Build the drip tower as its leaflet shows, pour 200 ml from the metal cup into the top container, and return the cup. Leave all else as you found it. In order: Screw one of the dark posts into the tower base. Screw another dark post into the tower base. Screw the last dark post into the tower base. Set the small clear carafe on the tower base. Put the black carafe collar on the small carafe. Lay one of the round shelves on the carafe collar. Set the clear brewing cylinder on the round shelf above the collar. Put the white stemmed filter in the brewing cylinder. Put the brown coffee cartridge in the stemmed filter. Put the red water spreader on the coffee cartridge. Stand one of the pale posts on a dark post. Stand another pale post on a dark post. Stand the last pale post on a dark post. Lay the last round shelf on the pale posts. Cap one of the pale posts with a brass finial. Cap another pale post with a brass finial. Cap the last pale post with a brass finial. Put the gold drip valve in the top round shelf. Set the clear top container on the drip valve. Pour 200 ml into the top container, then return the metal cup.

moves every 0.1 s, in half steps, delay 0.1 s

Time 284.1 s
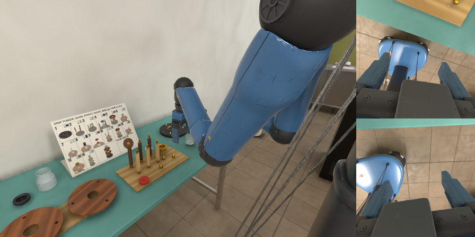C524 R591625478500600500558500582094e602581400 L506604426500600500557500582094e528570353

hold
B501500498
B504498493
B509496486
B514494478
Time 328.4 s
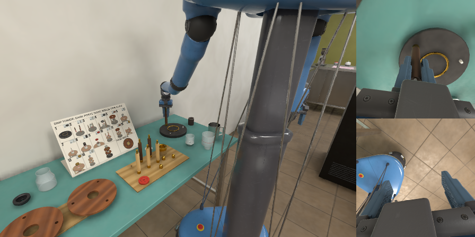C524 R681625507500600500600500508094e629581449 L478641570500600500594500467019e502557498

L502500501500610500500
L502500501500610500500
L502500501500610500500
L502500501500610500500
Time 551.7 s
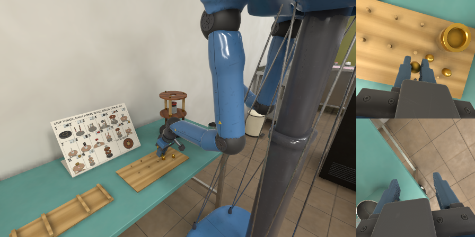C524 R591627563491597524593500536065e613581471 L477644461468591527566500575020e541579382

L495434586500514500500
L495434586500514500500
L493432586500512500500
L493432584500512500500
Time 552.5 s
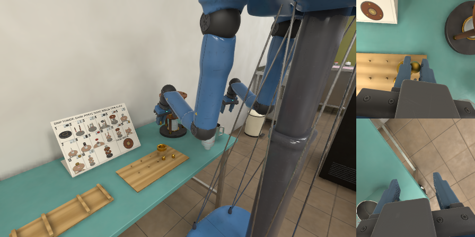C524 R591627563491597524593500536065e613581471 L473614498475591533580500560020e523579412

L494420571500514500500
L498422573502514501500
L500424578502514501500
L501432582500514500500
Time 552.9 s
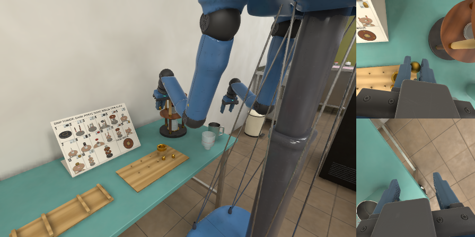C524 R591627563491597524593500536065e613581471 L472596514478591536585500552020e516574429

L505440588500512500500
L508454596500512500500
L511464600500514500500
L514474603503514499500
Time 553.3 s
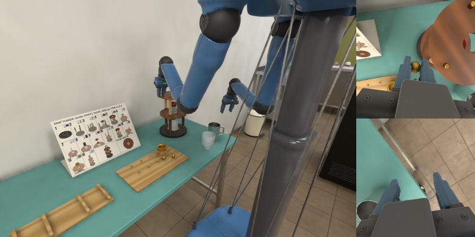C524 R591627563491597524593500536065e613581471 L473585535482591537590500543020e511563448

L514482603503512499500
L514490601502512501500
L514498597502512501500
L513506583502512501500
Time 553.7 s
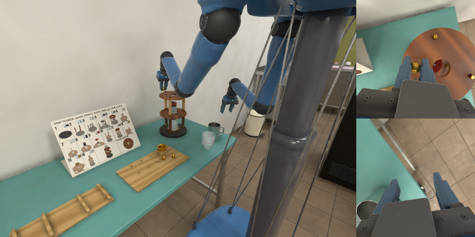C524 R591627563491597524593500536065e613581471 L476582557486591539594500534020e509548463

L509510567502510501500
L507516546502508501500
L504518528
L502512512502502501500
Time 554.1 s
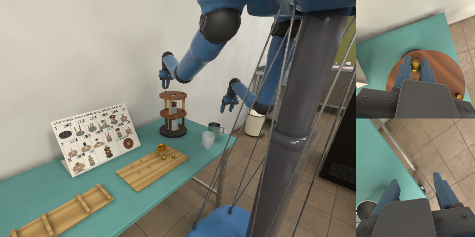C524 R591627563491597524593500536065e613581471 L478584571488591540596500528020e508537471

hold
hold
hold
hold
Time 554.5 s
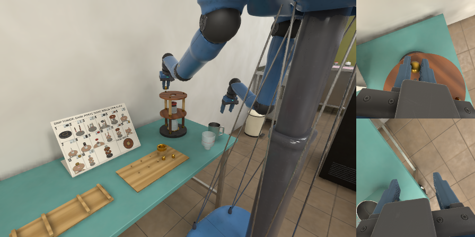C524 R591627563491597524593500536065e613581471 L478585572488591541596500527020e508537471

hold
L500508500
L498516499
L498516499
L500514500
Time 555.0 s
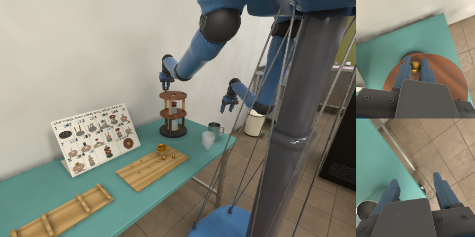C524 R591627563491597524593500536065e613581471 L478588572488591541596500527020e508537471

L500510500
L500508500
L501510498
L500510500
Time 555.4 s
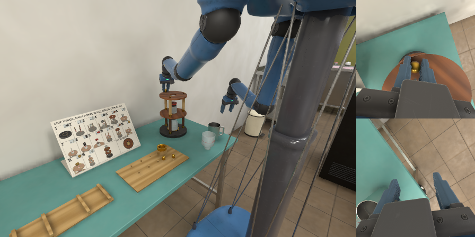C524 R591627563491597524593500536065e613581471 L478590572488590541596500527020e508537471

L500512500
L500514500
hold
hold
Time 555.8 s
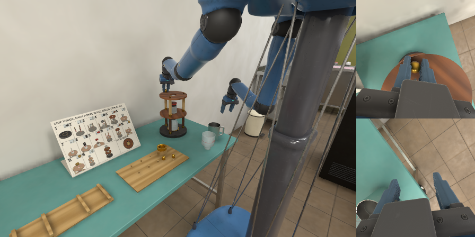C524 R591627563491597525593500536065e613581471 L478590572488590542596500527020e508537471

hold
L498508499
L499504497498500499518
hold
hold
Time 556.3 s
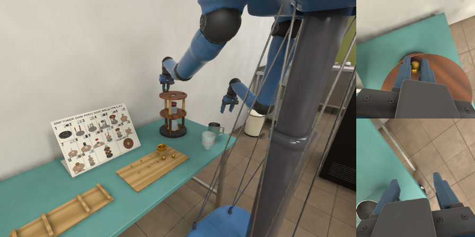C524 R591627563491597524593500536065e613581471 L478590572488590541596500527020e508538471

L501504498
hold
hold
L501496498
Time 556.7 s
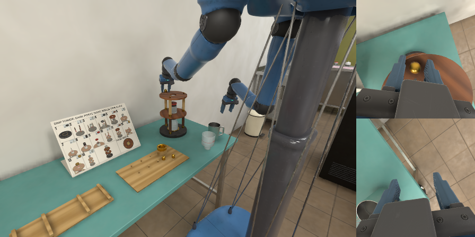C524 R591627563491597524593500536065e613581471 L478591572489591541596500527038e508537471

L502480490
L503462482
L500458468498502499500
L495462455498506499504
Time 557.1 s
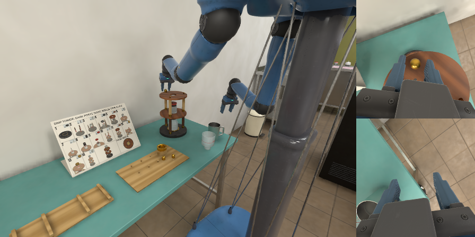C524 R591627563491597524593500536065e613581471 L478585569489591541596500527038e508542468

L482476430496508498500
L472492406494510498500
L469504396494512498500
L470514395494512500500
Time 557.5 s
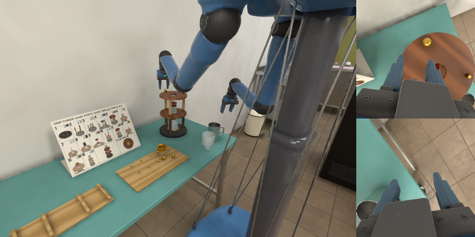C524 R591627563491597524593500536065e613581471 L474581552492592539598500521042e506554457

L478526396494512500500
L486538399492512499500
L495550403492512499500
L503560410492514499500
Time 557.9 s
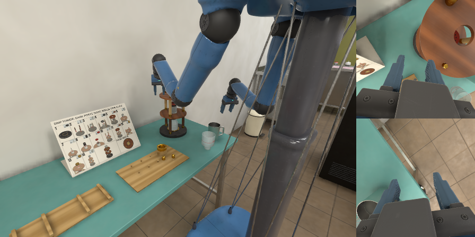C524 R591627563491597524593500536065e613581471 L470587530496593535599500512042e507566442

L509570415492514499500
L514574419492512499500
L517576423491514501500
L519576423493514501500
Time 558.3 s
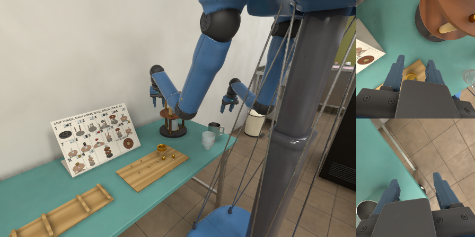C524 R591627563491597524593500536065e613581471 L473603511500595530600500501042e512574427

L519576421493514501500
L519574421492514499500
L517568418492514499500
L514566415493514501500
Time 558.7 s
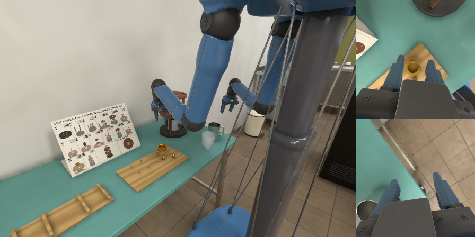C524 R591627563491597524593500536065e613581471 L477620494503597525600499490042e520579412

L510566413492514503500
L509568415493514501500
L507570421493514501500
L508570430493512501500
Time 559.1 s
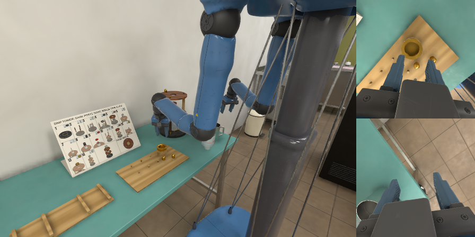C524 R591627563491597524593500536065e613581471 L480635475504598519598500479042e528581400

L505568450493510501500
L502562468493510501500
L502550484495508502500
L502536494
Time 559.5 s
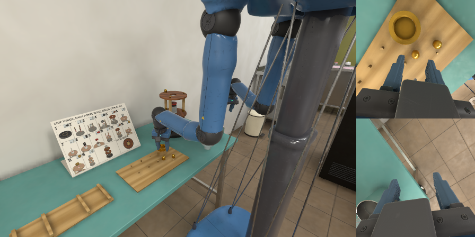C524 R591627563491597524593500536065e613581471 L481649465505599514596499471042e530581397

L501518498499502502500
L500504500
L500500500
hold
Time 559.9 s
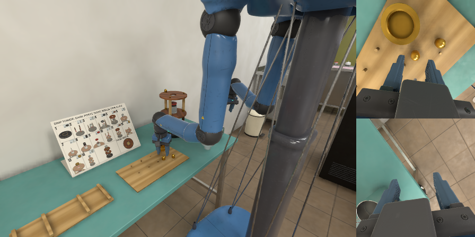C524 R591627563491597524593500536065e613581471 L481653465504599513595500470042e530581397

L500502500
L501514503
L500526504
L502534505
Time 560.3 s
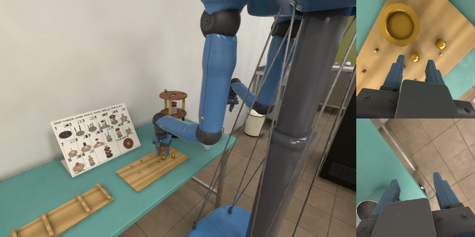C524 R591627563491597524593500536065e613581471 L481656465504599513595500470042e529581398

L502534505
L501528503
L501518503
L502508501
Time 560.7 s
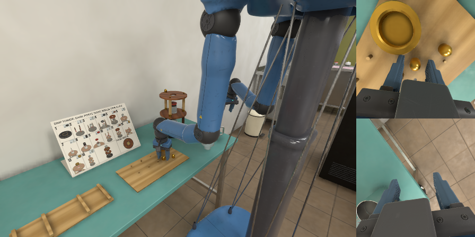C524 R591627563491597524593500536065e613581471 L481662466504599513595500470042e528581400

L500502500
hold
L500500500500500500460
L500500500500500500460
L500500500500500500460
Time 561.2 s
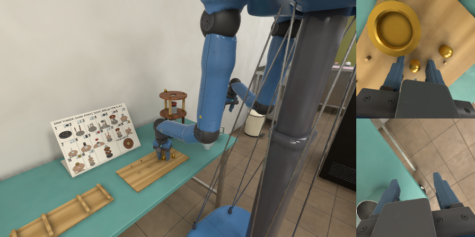C524 R591627563491597524593500536065e613581471 L481663466504599513595500470035e528581400

L500498500500500500465
hold
hold
L501490498
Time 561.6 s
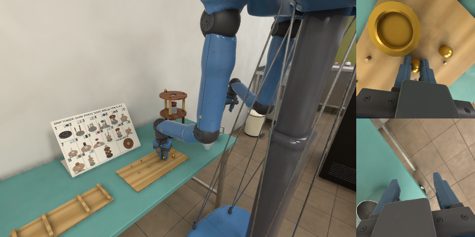C524 R591627563491597524593500536065e613581471 L481662466504599513595500470020e528581400

L503470499500498500500
L520452499500494500500
L546442499501492498500
L568438502503490499500
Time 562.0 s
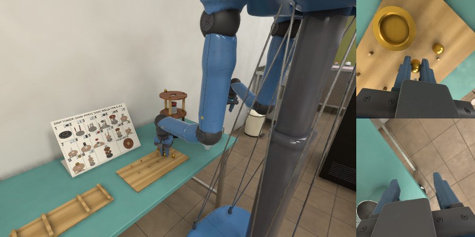C524 R590627563491597524593500536065e613581471 L486653466504599514596500474020e532581395

L584438507503490499500
L590438513501490498500
L589438521501490498500
L585438531501492498500
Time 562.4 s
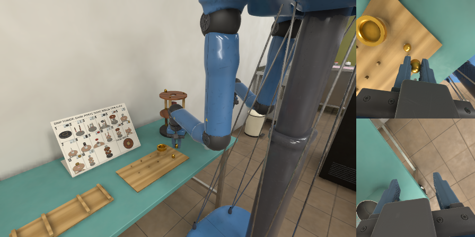C524 R591627563491597524593500536065e613581471 L505639469502599515598501481020e535580387

L581438540501492498500
L571436553501492498500
L560434564501494498500
L549432574501494498500
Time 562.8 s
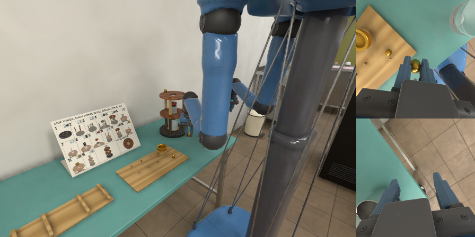C524 R591627563491597524593500536065e613581471 L520625480501599516599501487020e531581393

L540434581501494498500
L529436586501494498500
L520436588501494498500
L512438592500494500500
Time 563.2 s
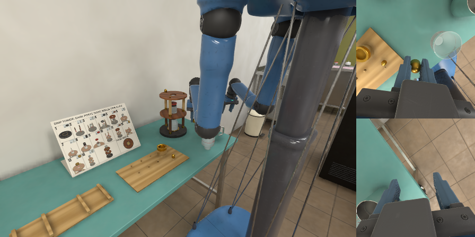C524 R591627563491597524593500536065e613581471 L527611498502599516600500492020e530579414

L507440594500496500500
L500442593500496500500
L494444593500494500500
L489446595500494500500
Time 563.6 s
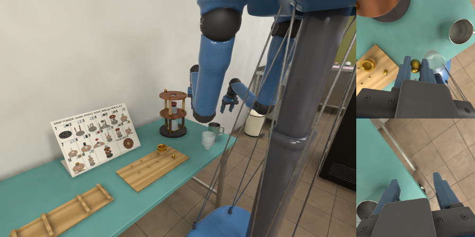C524 R591627563491597524593500536065e613581471 L527598519501599515600500496020e529572437

L483448595502494501500
L478450595502494501500
L474454595500494500500
L468460593500494500500
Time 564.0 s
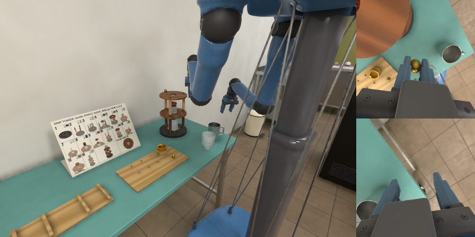C524 R591627563491597524593500536065e613581471 L522588540500599515600500500020e527558457

L463466591500494500500
L462476582500494500500
L465492568
L471508549502496501500
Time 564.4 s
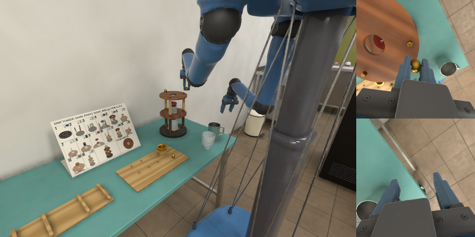C524 R591627563491597524593500536065e613581471 L514583558500599513600500504020e522540472

L482520527502496501500
L494520510500496500500
L499510502
hold
